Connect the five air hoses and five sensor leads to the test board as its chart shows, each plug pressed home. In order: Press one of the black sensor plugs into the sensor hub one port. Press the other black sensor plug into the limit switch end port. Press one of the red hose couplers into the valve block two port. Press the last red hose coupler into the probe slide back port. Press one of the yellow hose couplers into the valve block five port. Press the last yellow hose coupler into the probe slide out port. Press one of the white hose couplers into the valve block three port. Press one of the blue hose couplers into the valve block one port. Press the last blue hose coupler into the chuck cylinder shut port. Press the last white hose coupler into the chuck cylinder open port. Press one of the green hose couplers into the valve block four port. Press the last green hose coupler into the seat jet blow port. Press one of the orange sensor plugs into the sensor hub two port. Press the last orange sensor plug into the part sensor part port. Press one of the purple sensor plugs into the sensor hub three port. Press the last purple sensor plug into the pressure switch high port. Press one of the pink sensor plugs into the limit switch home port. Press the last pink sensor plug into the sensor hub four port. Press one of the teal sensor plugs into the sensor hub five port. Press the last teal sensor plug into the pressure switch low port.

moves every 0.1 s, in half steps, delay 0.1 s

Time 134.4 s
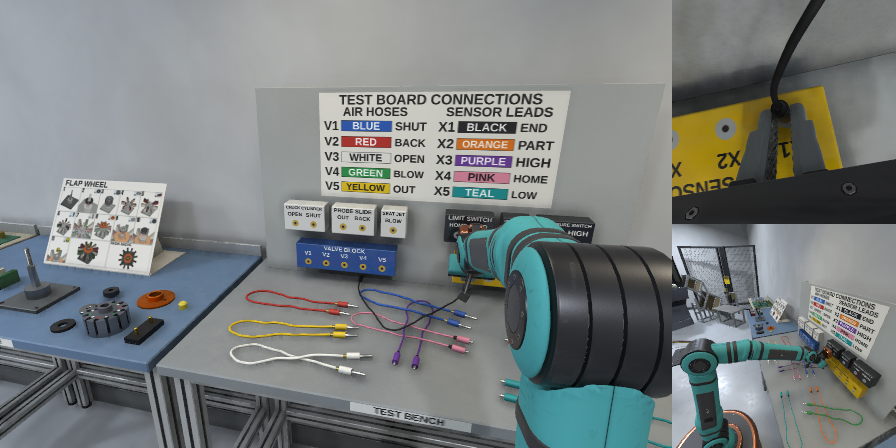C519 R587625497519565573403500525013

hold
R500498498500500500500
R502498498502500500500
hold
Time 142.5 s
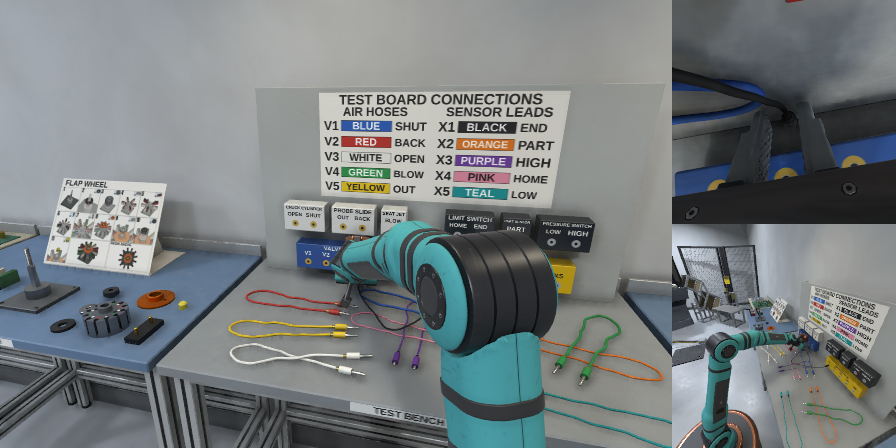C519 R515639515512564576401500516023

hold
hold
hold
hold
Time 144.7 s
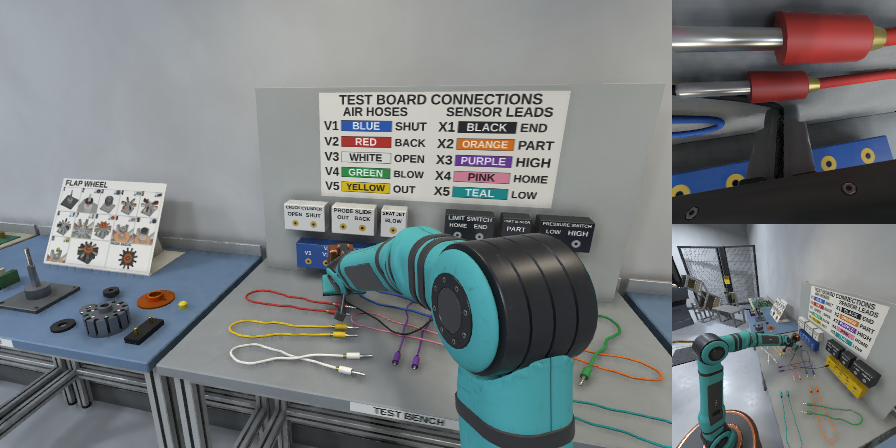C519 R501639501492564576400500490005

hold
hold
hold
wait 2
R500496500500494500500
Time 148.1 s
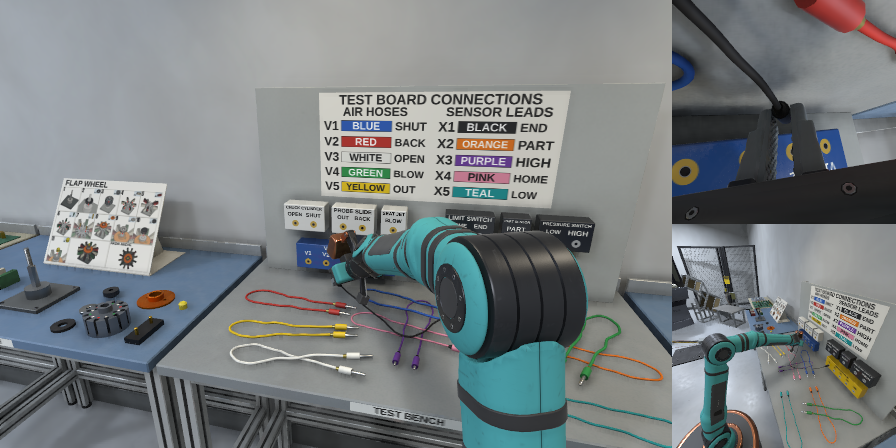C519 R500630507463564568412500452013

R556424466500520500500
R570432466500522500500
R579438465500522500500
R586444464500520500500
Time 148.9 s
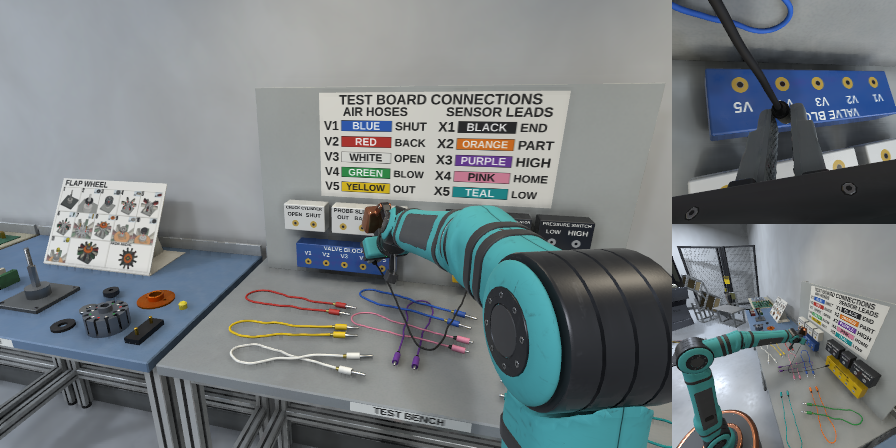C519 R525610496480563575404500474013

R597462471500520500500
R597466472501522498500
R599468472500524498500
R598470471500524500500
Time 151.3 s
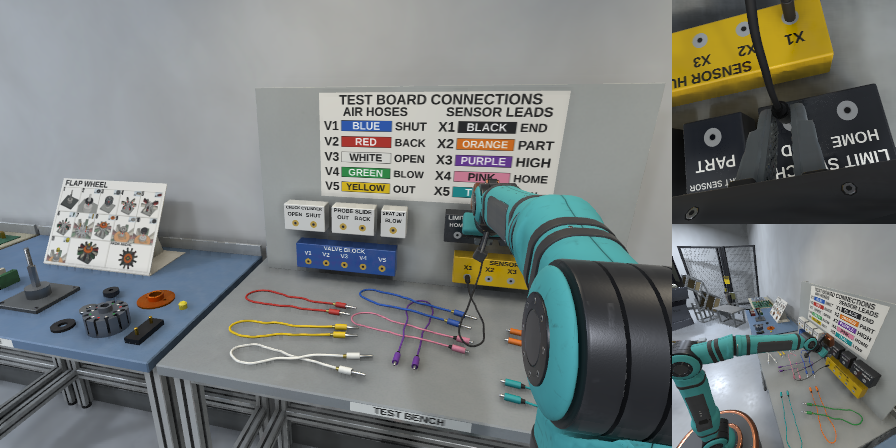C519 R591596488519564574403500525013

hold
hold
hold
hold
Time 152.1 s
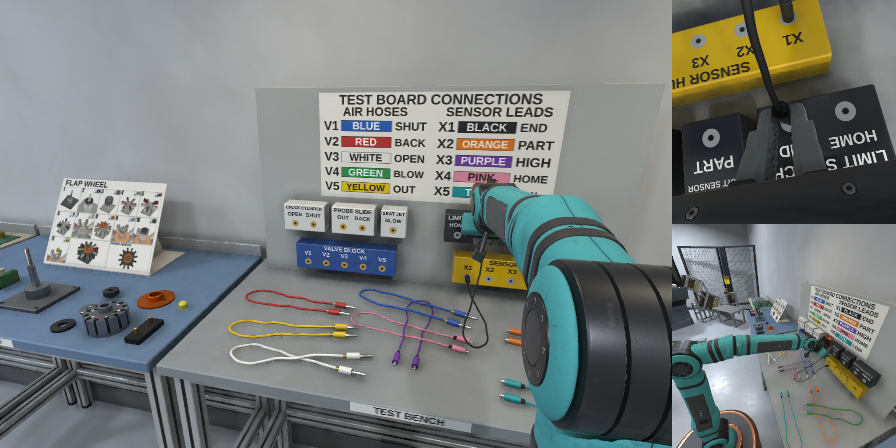C519 R591596488519564574403500525013

hold
hold
hold
hold
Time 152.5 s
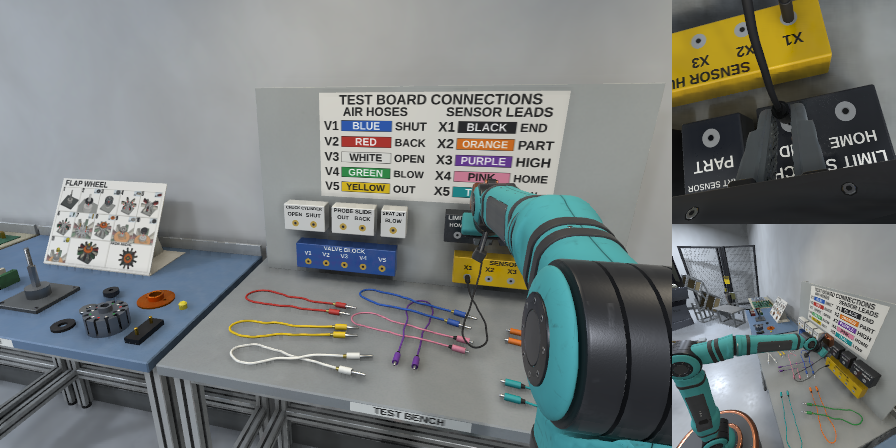C519 R591596488519564574403500525013

hold
hold
hold
hold
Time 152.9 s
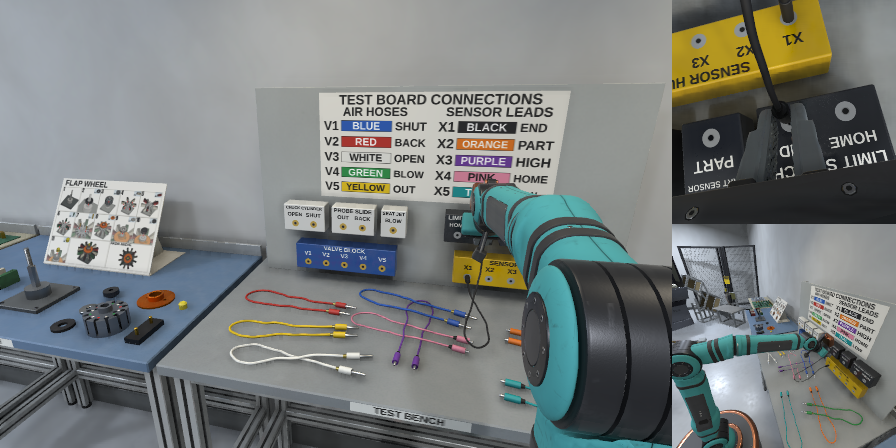C519 R591596488519564574403500525013

hold
hold
hold
R500496502
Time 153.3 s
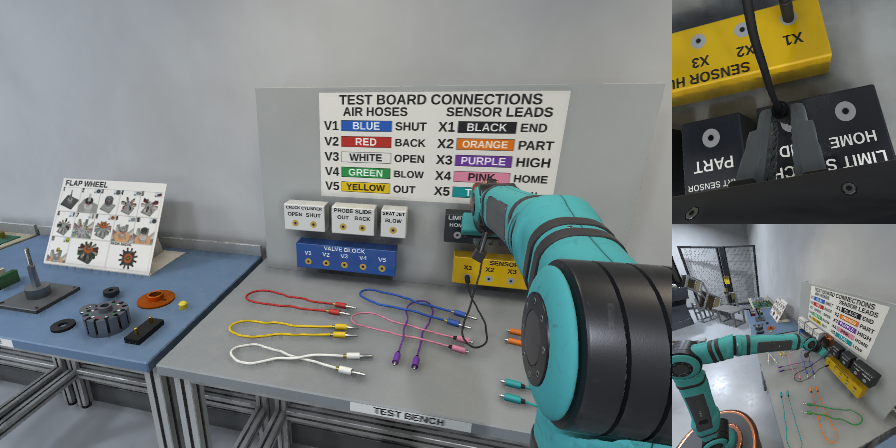C519 R591596488519564574403500525013

R501496506502502500500
R502496510
R502496510
R503496512
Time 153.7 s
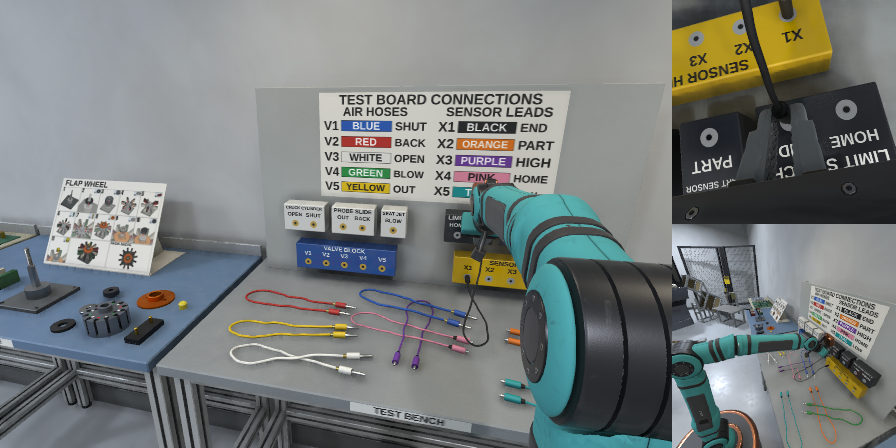C519 R591596490520564574403500526013

R503496512
R503498512
R504498507
R503498505
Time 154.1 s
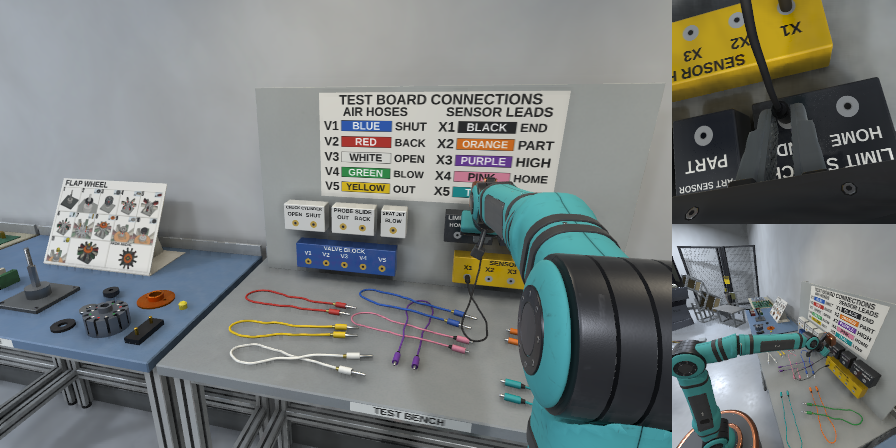C519 R592596492520564575403500526013

R501498504
R501496504
R499496506
R502496508
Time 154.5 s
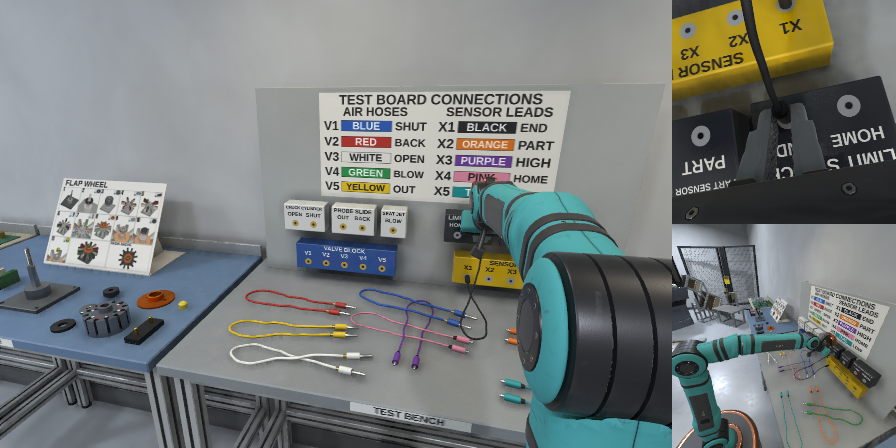C519 R592596493520564574403500526013

R502496510
R502496510
R503496512
R503496512
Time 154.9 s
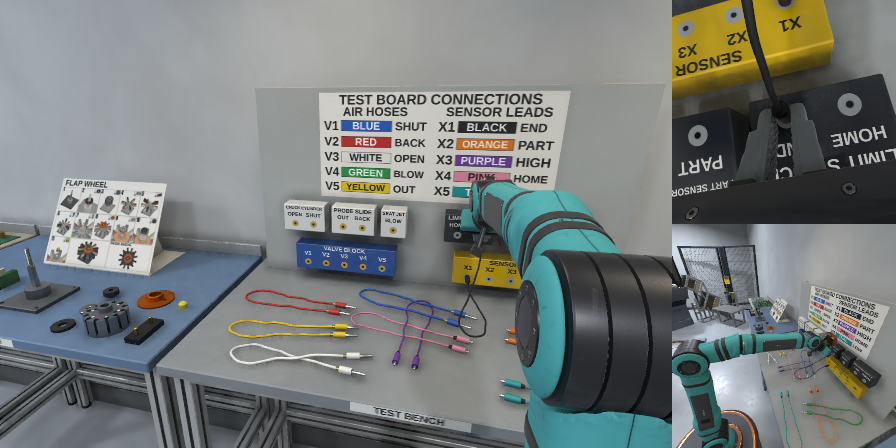C519 R592595494520564574403500526013

R503498512
R502498510
hold
R500498498500500500500
R500498498502500500500
hold
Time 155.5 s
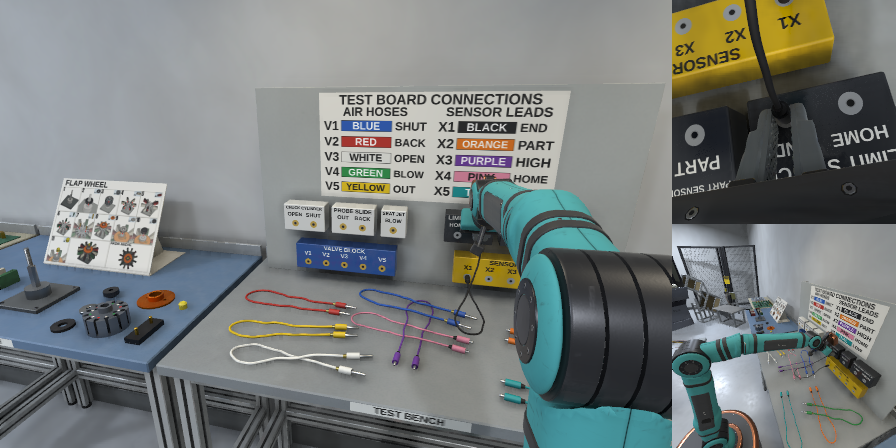C519 R592595495520565574403500526013

hold
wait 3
R500498498502500500500
hold
hold
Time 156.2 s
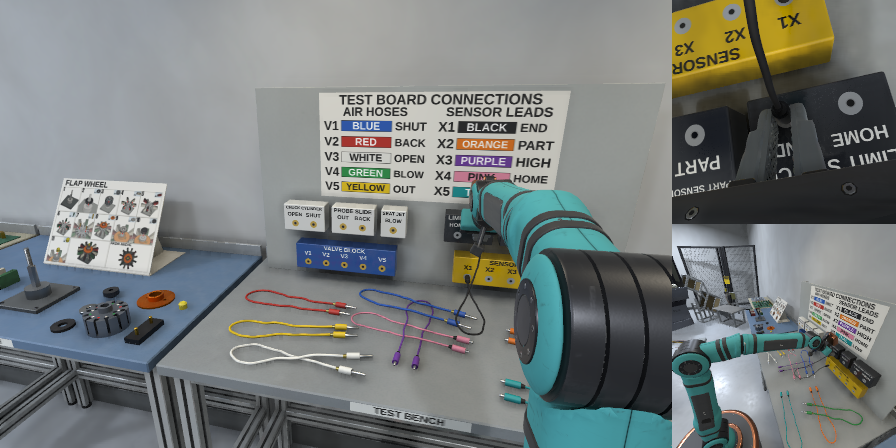C519 R592595495520564574403500526013

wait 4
R499498496
R499498494
hold
R500498498
hold
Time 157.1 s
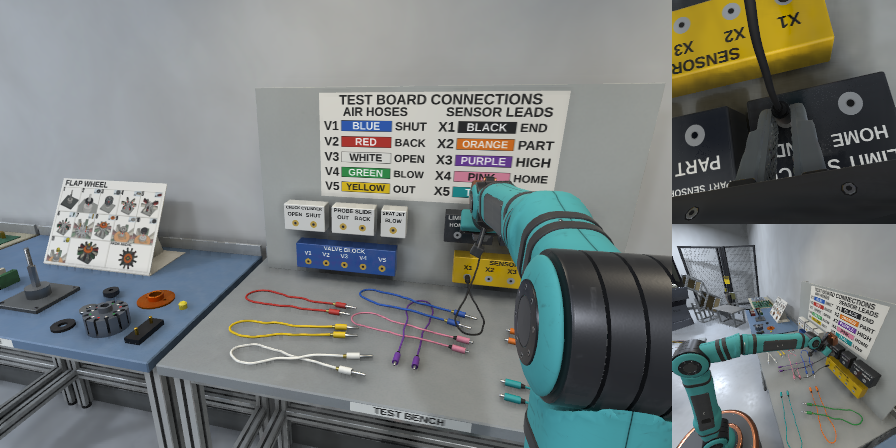C519 R592596495520563575403500526013

hold
hold
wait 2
R500498498500500500515
hold
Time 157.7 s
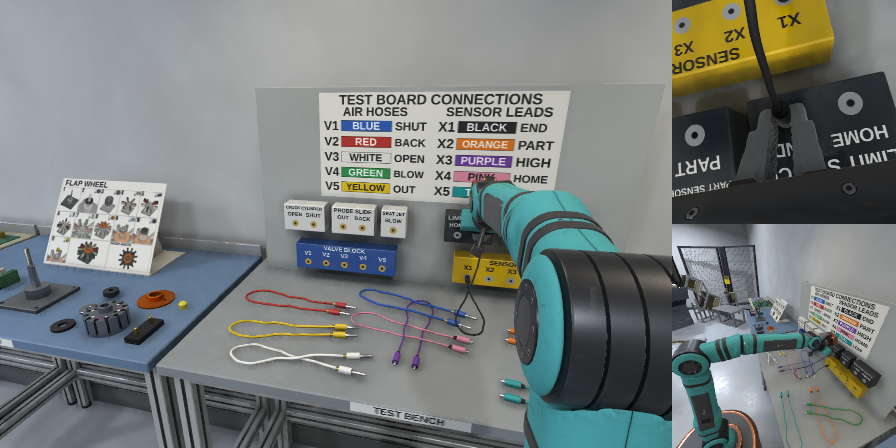C519 R592596495520563575403500526013

hold
R500498498
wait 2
R499496496
R498492492
R496486482
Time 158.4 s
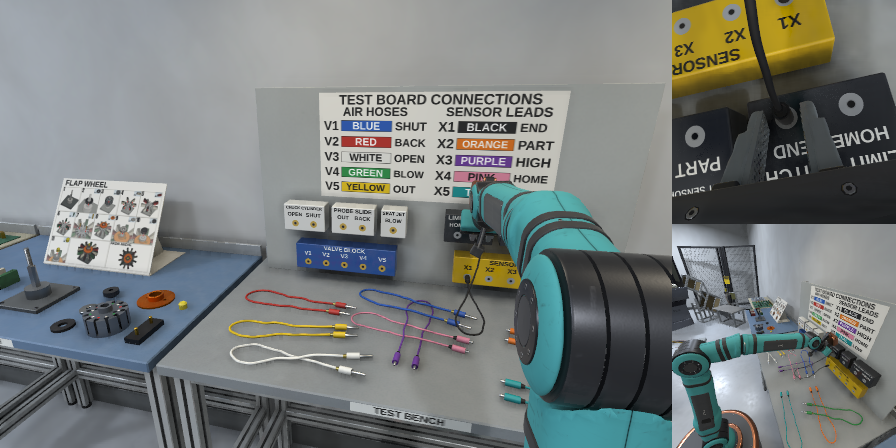C519 R592596495520563575403500526028

R492476471
R487468460
R485464452
R486466456
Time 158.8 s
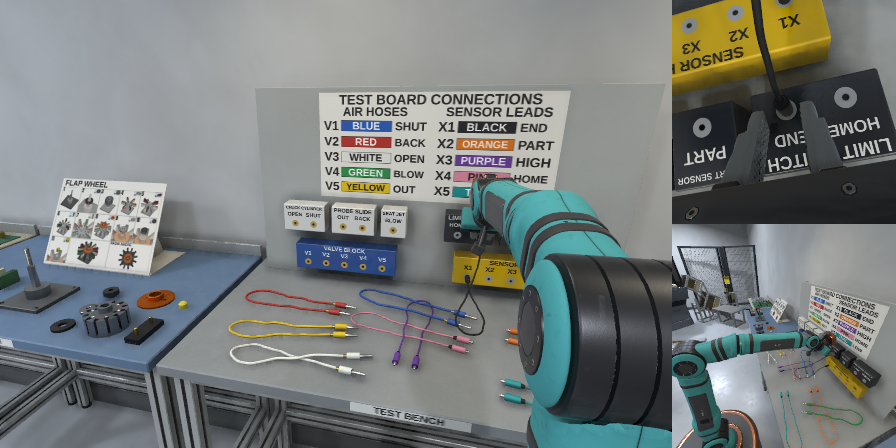C519 R591593491520563575403500526028

R491476469
hold
hold
hold
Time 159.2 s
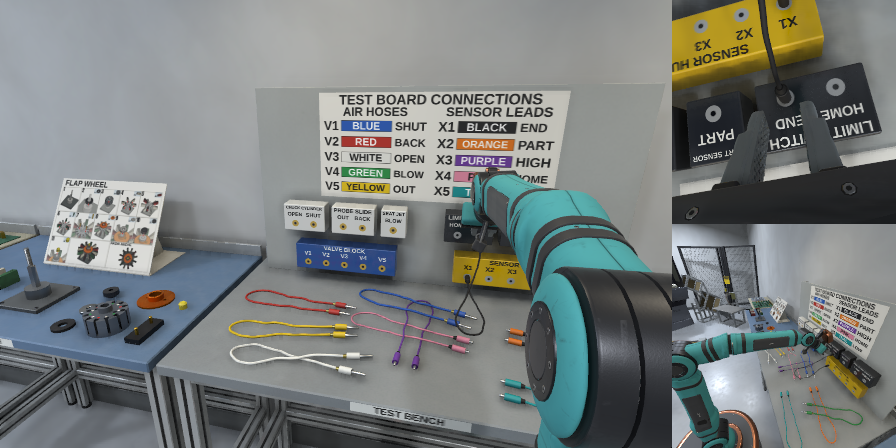C519 R589588485520563575403500526028

hold
R482498494500508500500
R463502492500514500500
R433506487500524500500
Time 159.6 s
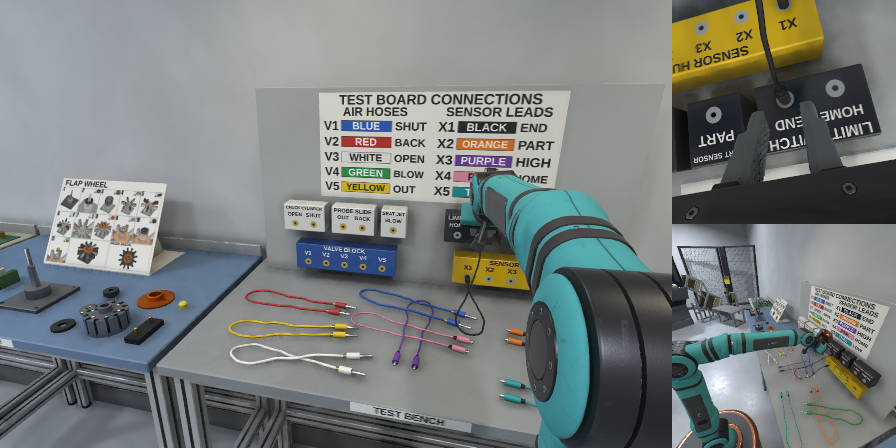C519 R587589485523564574405500530028

R417512483500530500500
R402514481500536500500
R398518483500538500500
R396522485500540500500
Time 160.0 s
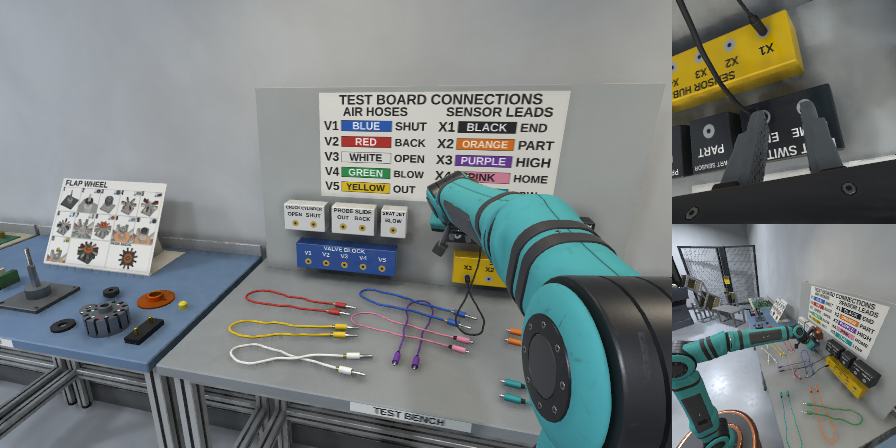C519 R573591482535564569411500546028

R395526487498540501504
R399528489498540501500
R404530492499540503497
R406532495500542500500
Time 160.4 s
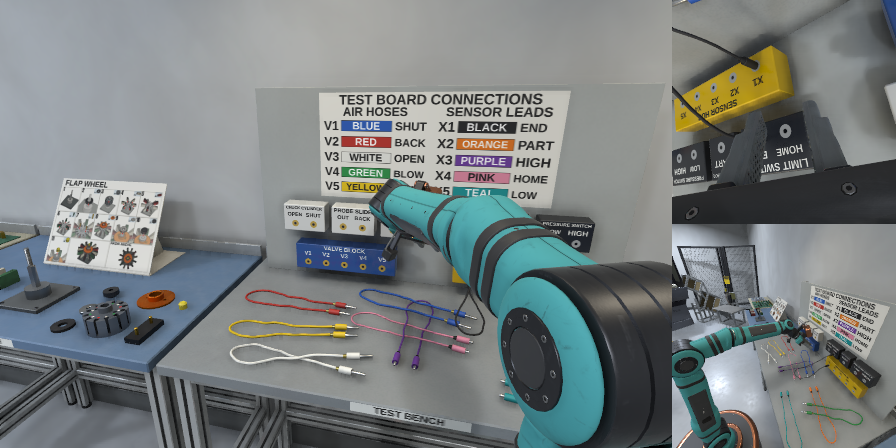C519 R555596480551564558425500566032

R408532500500542500500
R409532504499542501500
R414532506499542501500
R414530508499542502500
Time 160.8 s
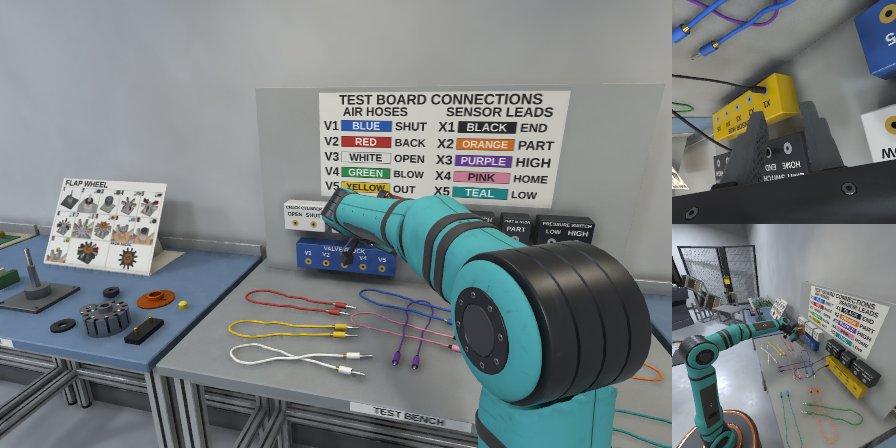C519 R538602481564564543444500583029

R414530511499542502500
R418530512499542502500
R424530512497542501500
R430532511497542501500
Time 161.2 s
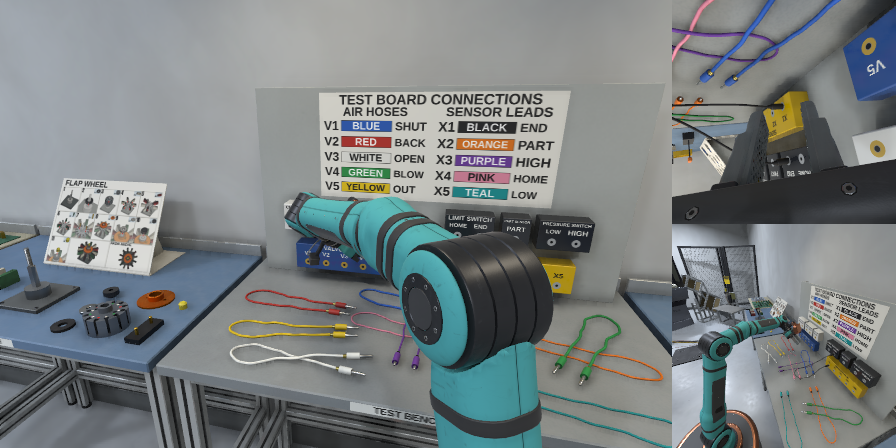C519 R521608483573564523470500595029

R431534509497542501504
R436536506499542502500
R439540507500542502500
R442544507500542500497
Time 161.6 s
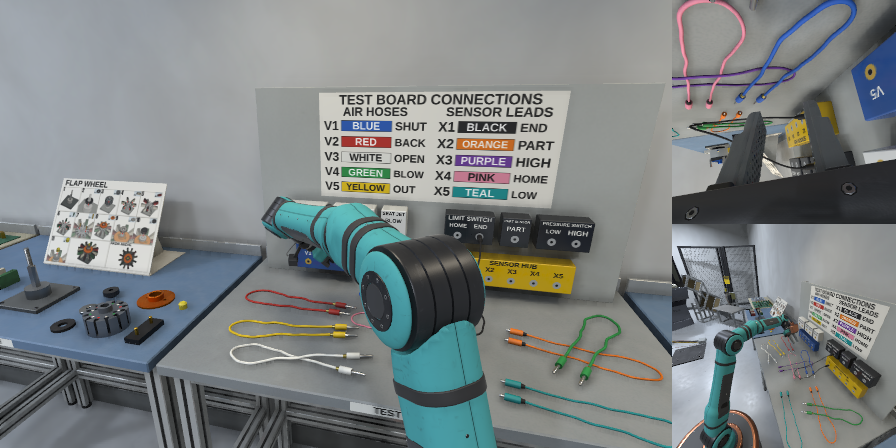C519 R510614485576564506492500600033

R447550509498540500500
R456556507498538500500
R466558505498534502500
R478554502500528502500
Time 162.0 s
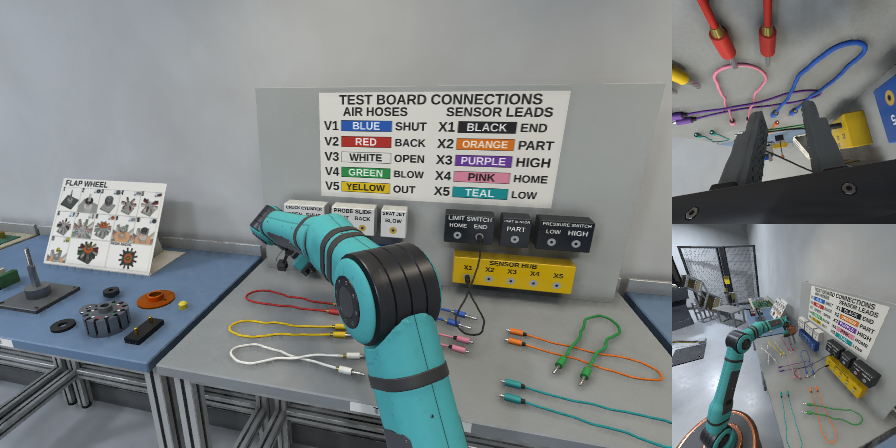C519 R500623486576564488516500599030

R486546500500522502500
R494528499500512500504
hold
R501500498498502500497
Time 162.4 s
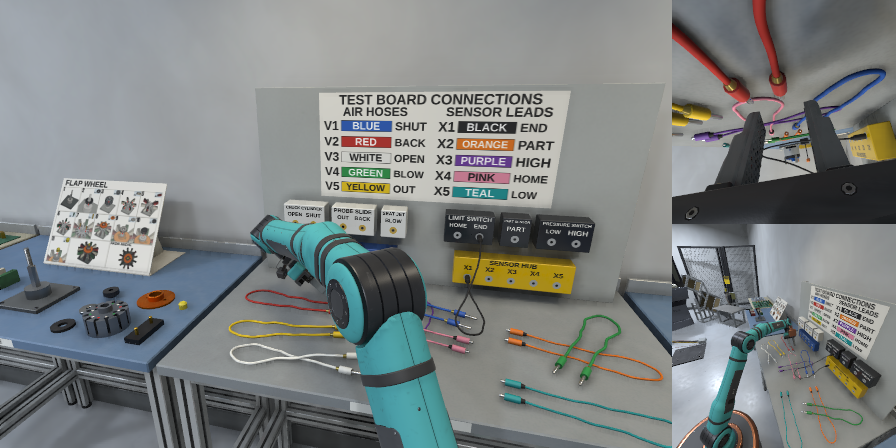C519 R498631487574564479528500596034

hold
hold
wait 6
R503496497
hold
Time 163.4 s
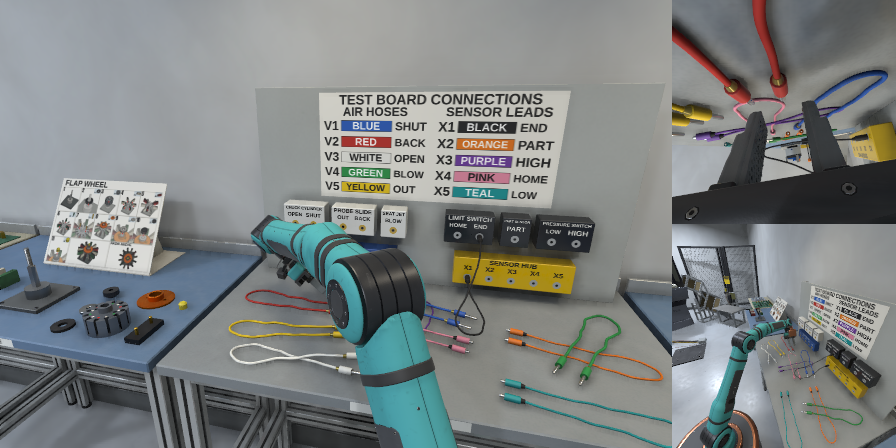C519 R498631487573564477529501596031

hold
hold
R505502497502502500500
R510508498502506500500
R515516494502510500500
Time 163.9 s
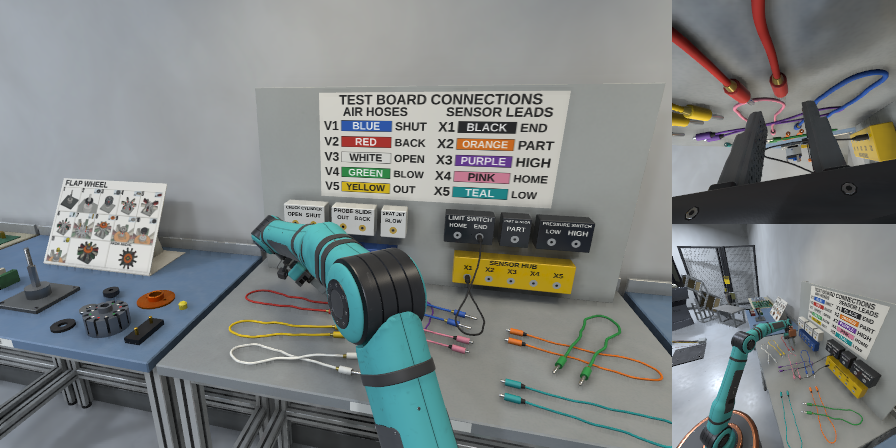C519 R498632487573564477529500596031

R519522493500512500500
R519526493500510500500
R515526495
R510522497
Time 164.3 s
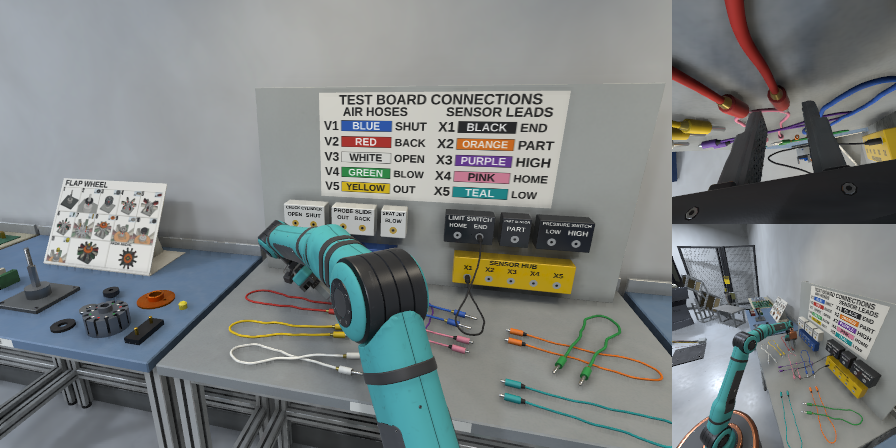C519 R501636486572564473536500593031

R508514497
R503506497
hold
R501498497
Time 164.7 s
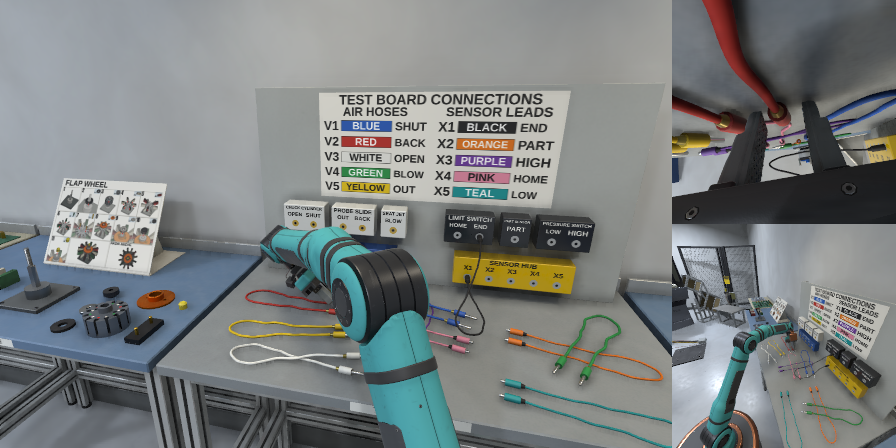C519 R502639486572564473536500593031

R502496499501500502469
hold
hold
R501498497
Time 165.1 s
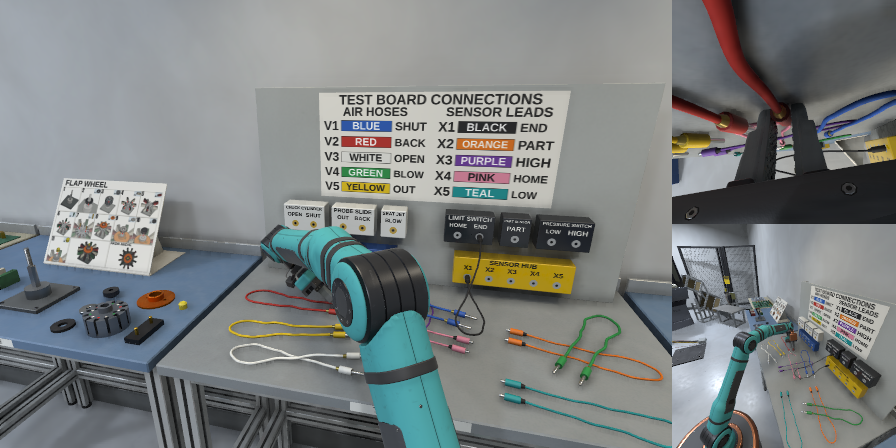C519 R502639486571565473536500593014

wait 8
R502482499500498500500
R502466499499494498500
R501444502499488498500
R497436505499480498500
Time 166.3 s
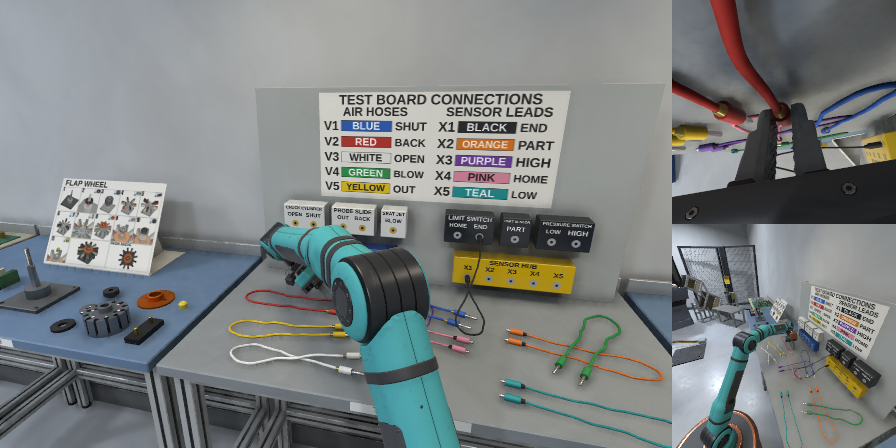C519 R502636486572564474534500594014

R495444510499472496500
R493462512499464496500
R493478516500460498500
R494484515500458500500
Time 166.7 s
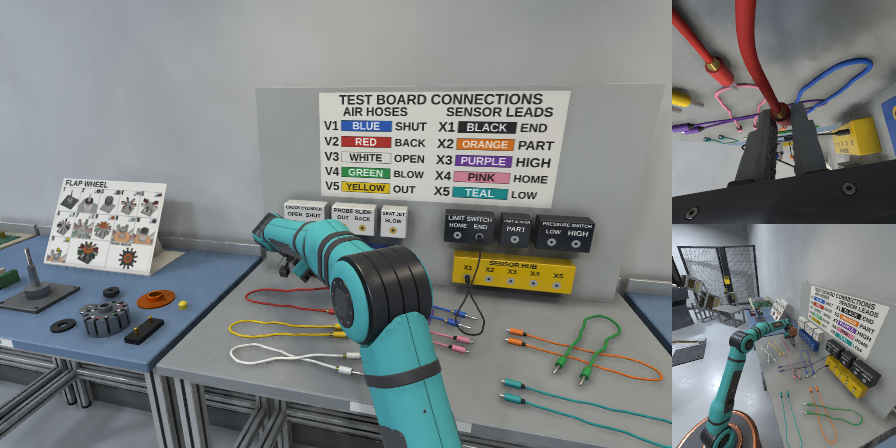C519 R501627488577562487517501599014

R493488517500458500500
R490488516502458500500
R489492518502458502500
R490492517502458502500
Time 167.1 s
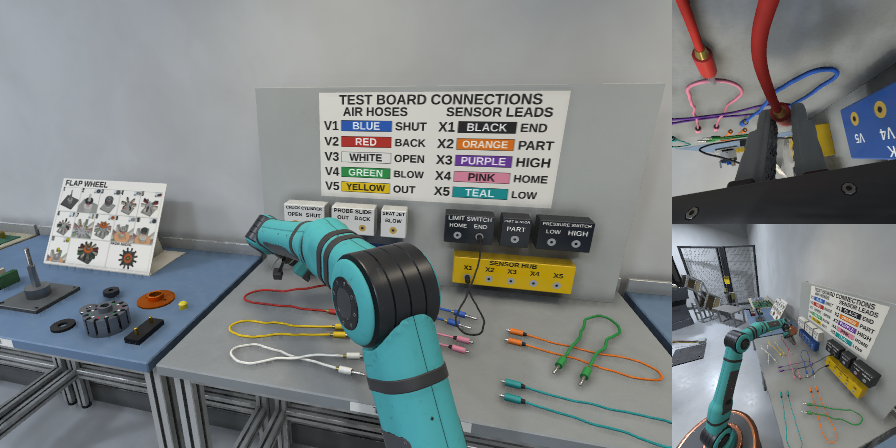C519 R499626492578562506491501600014

R491492517502458502500
R490496516501458502500
R487496515501458502500
R486496514500458500500
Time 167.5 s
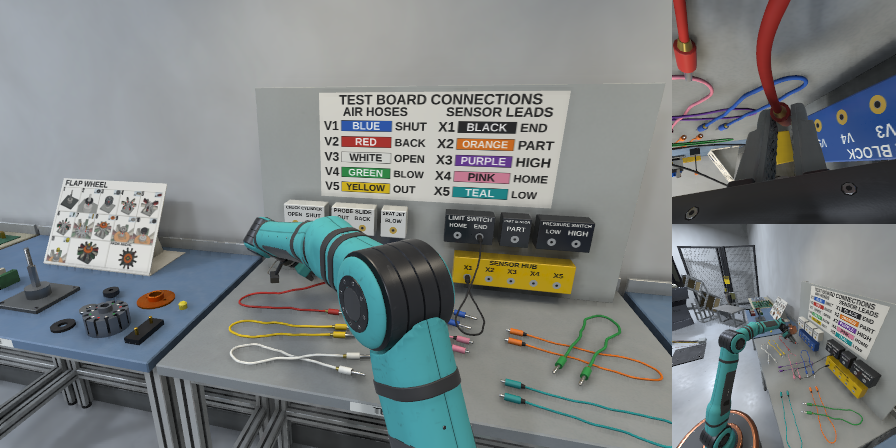C519 R497625495572563528463500593014

R484496517500458500500
R483496518500456500500
R481496516501458503500
R478494514502458501500
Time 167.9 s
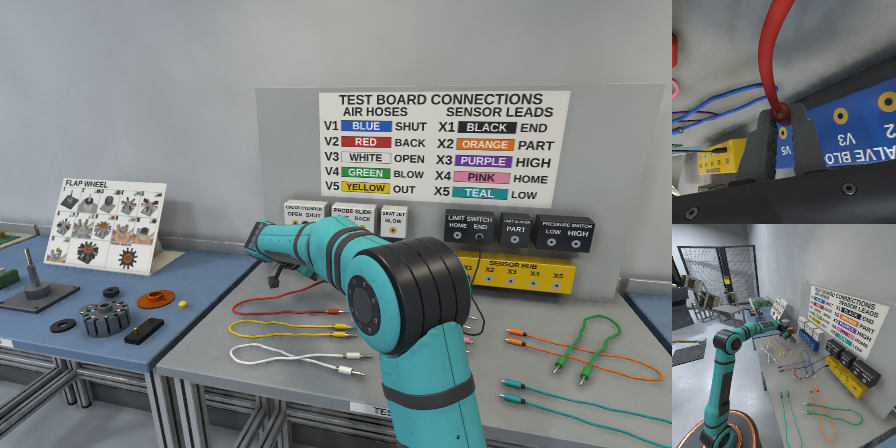C519 R494625499563563546440501580014

R477496512502458501500
R474498514501458501500
R476496515501458501500
R477496516501458502500
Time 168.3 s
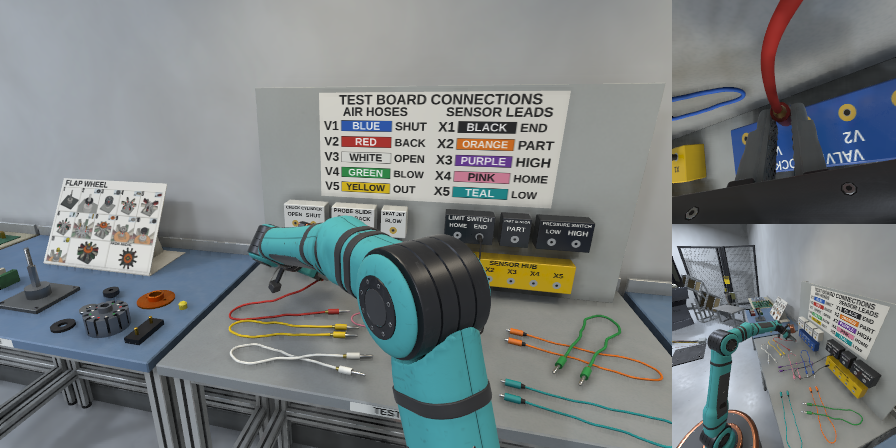C519 R490625501551563559424501565014

R480498517500458500500
R484498520500458500500
R492500527499460503500
R502500534501464502500
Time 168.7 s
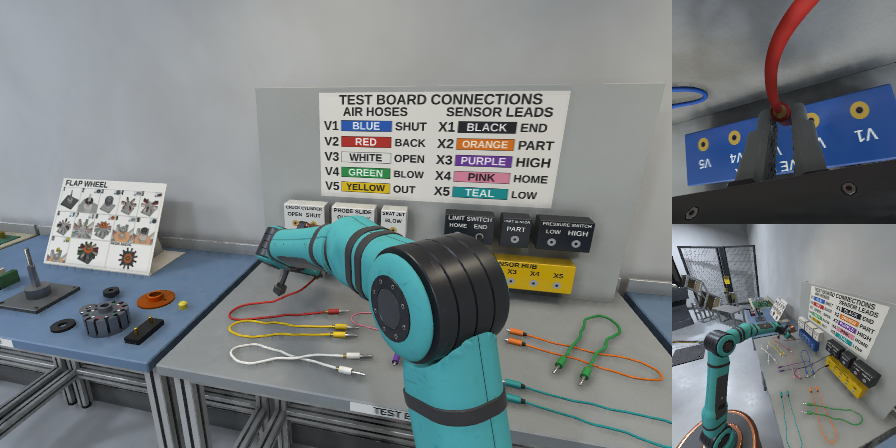C519 R486625505532563571408501540014

R509498535501472502500
R510496530500480500500
R507494519
hold
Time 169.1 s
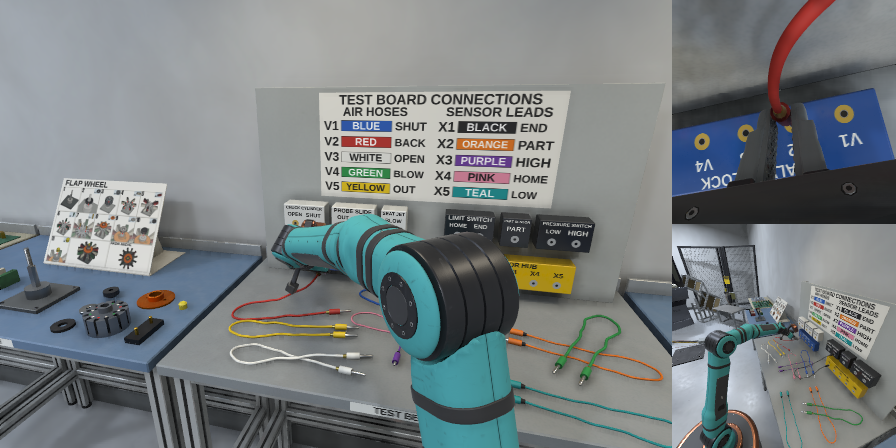C519 R487626511522563574404501528014

R502496500
hold
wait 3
R502498500
R503500503500498502500
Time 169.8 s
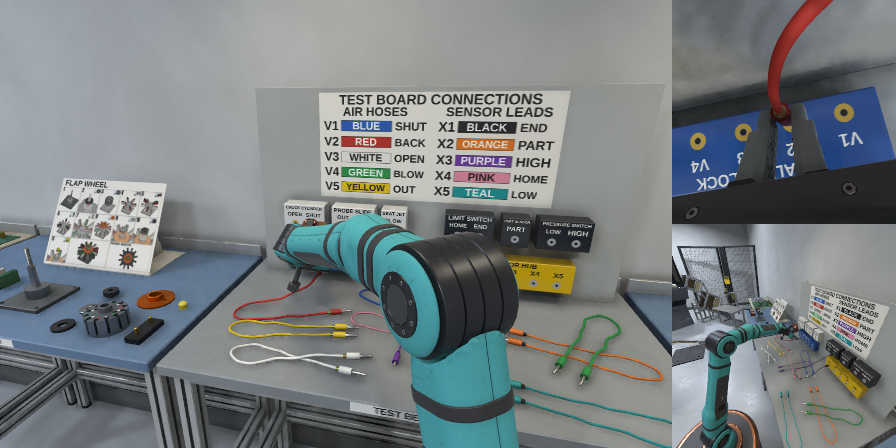C519 R487626512521563574404501527014

R506502507
R506500509502498500500
R506500509502498500500
R504498509
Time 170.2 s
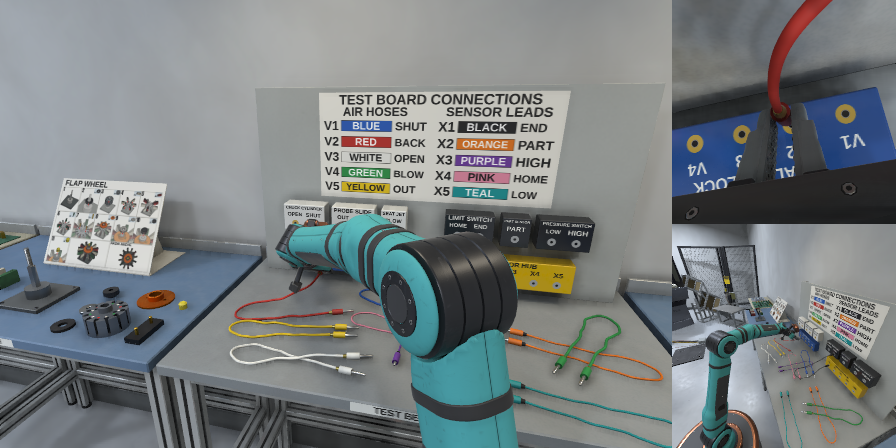C519 R488626513521563575403501526014

R506496507
R506496507
R506496507
R504496509
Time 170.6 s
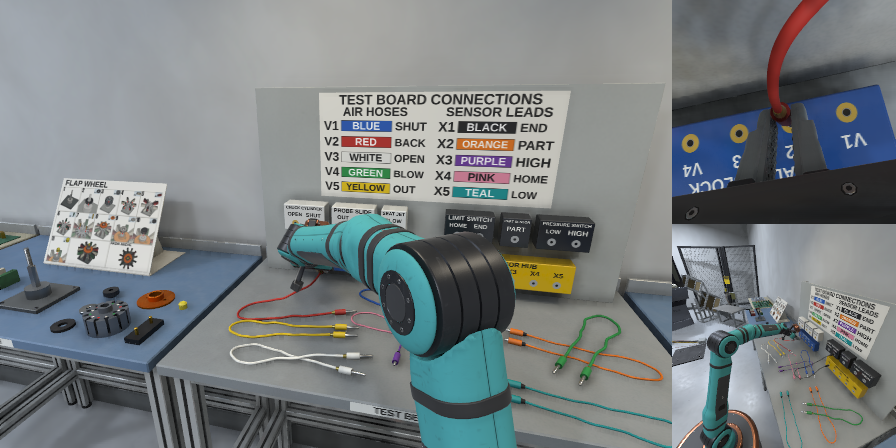C519 R488626515520563575403500526014

R504494509
R504494509
R506498511
R506498511
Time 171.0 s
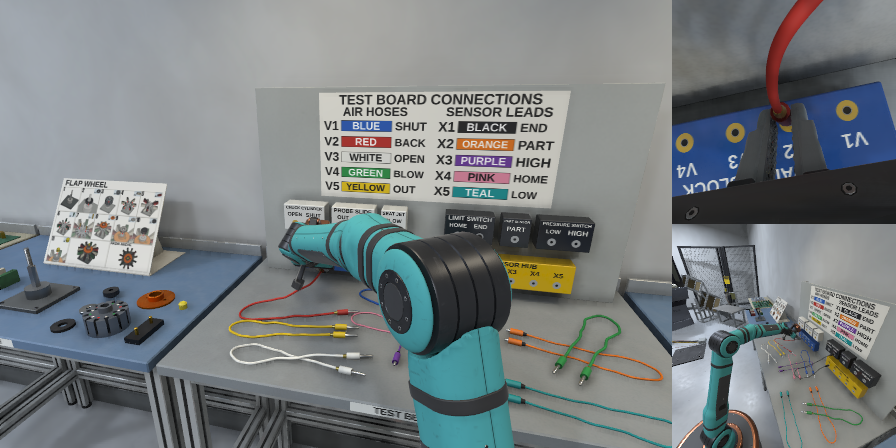C519 R488626517520563575403500525014

R506498509
R506498509
R506498511
R509500512
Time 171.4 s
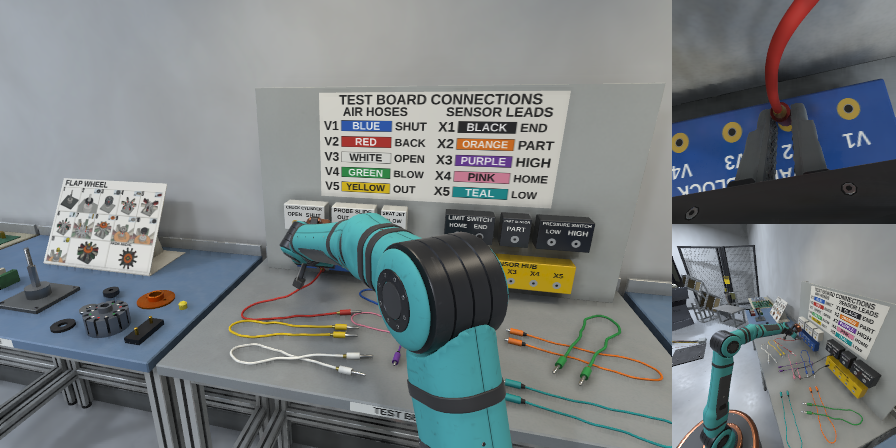C519 R489626519520563575403500525014

R509500512
R507500513
R507500515
R507500515
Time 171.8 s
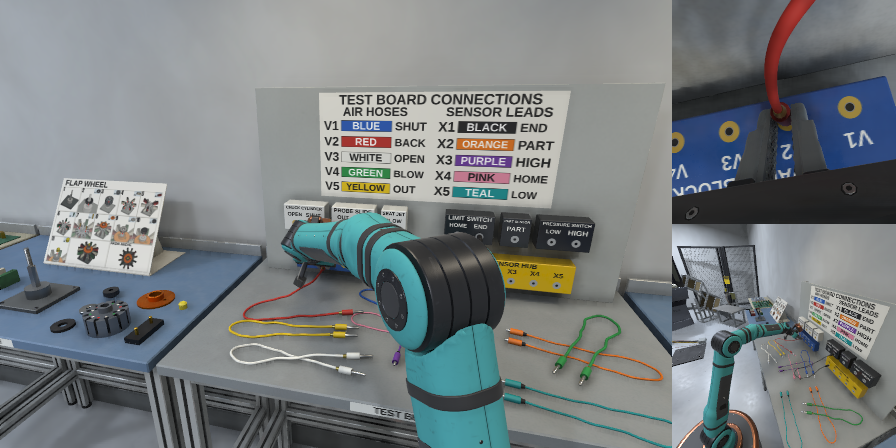C519 R489626520520563575403500525014

R507500513
R509500512
R508500510
R508500510
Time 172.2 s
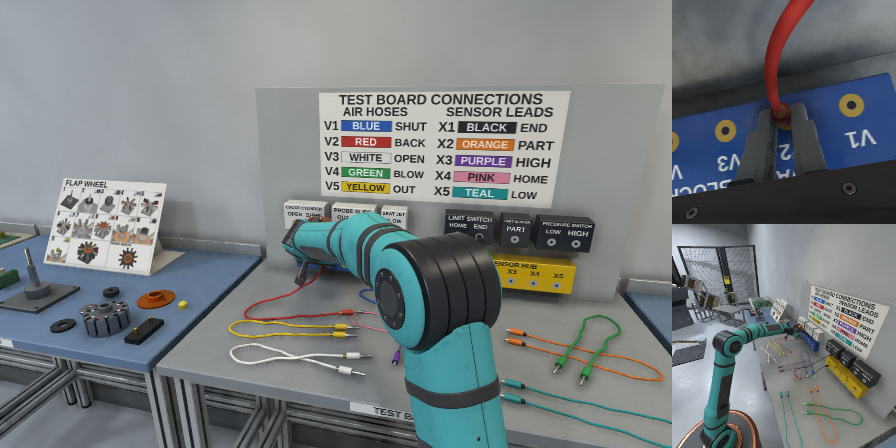C519 R490626522520563575403500525014

R508498509
R508498509
R502496498500500500500
R503498497
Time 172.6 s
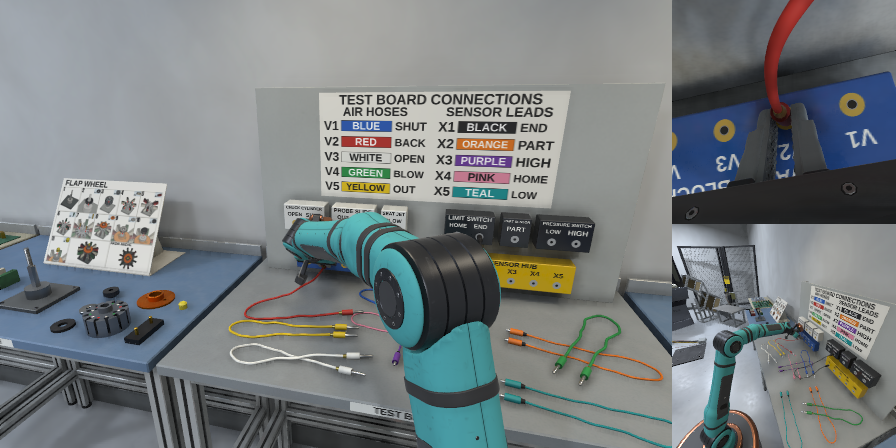C519 R490626522520564575403500525014

hold
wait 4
R505500497
hold
R505498495
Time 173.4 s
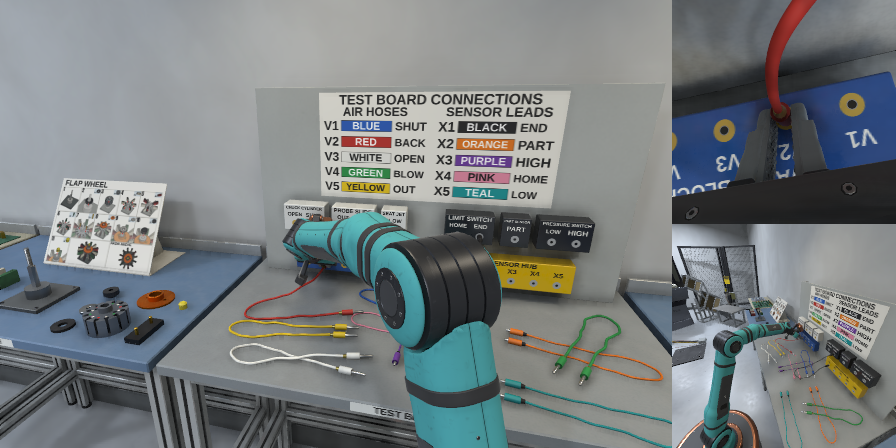C519 R490626522519563575403500525014

R503498493500502500500
R502498491
R502496498500500500500
R504496497
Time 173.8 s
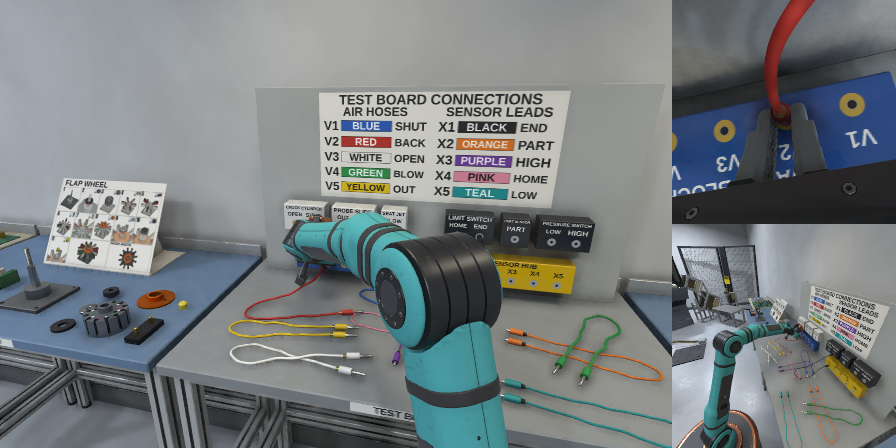C519 R490626522519562576403500525014

hold
hold
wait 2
R504498497500502498515
R504498497500502498514
